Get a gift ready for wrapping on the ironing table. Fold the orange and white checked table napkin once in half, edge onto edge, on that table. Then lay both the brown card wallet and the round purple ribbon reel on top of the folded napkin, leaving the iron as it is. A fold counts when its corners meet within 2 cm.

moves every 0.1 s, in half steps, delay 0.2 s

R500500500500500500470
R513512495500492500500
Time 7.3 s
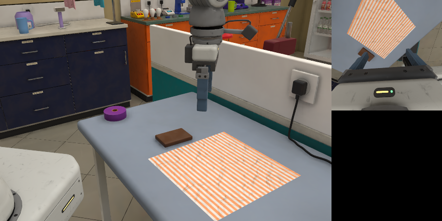C524 R520569411499600500478499402110e454461368

R532528488502480501500
R548544482502470501500
R554550479503464499500
R556552480503462499500
R556552480503464499500
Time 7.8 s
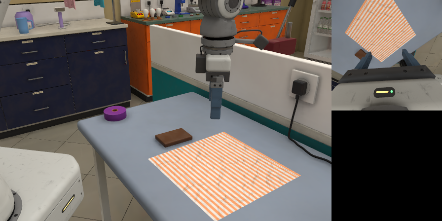C524 R528576408499600501496501400080e461465370

R556552480503464499500
R556552480503464499500
R556550480503462499500
R556552480503462499500
R549548479503464499500
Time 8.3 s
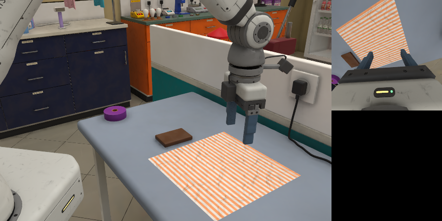C524 R542589403498600503528504404080e475474371

R541538484502464501500
R535536487500470500500
R531546490501482498500
R524550491501492498500
R511544494
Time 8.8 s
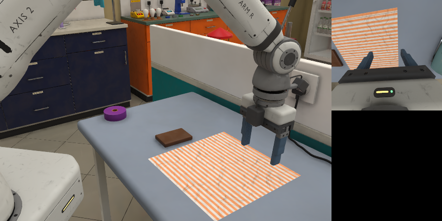C524 R553600399497600504553505415080e486484371

R503526497
R500512500
hold
hold
hold
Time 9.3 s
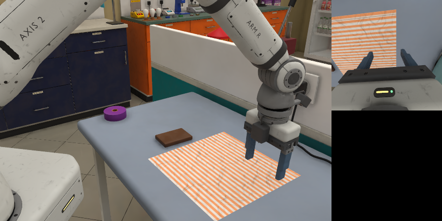C524 R554607398497600504554505416080e489487371

hold
R498520499
R499542497
R501554498
R501546498
R500534500
R498524499
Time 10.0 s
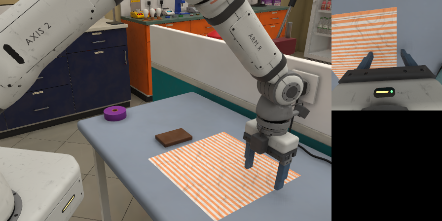C524 R555616398497600504554505416080e493492373

R500514500
hold
hold
R497506503
R494502508
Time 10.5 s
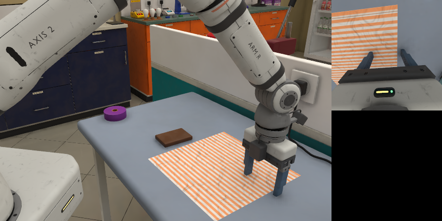C524 R554618398498600503554504416080e494493373

R492502512
R491502515
R492500512
R493498510
R494494508
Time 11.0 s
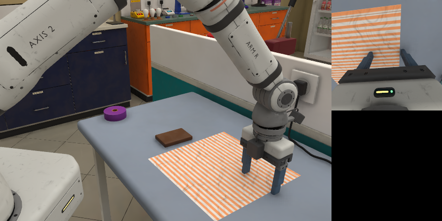C524 R553618400498600503554504416080e493493374

R494488508
R494484508
R494482508
R494484508
R493484510
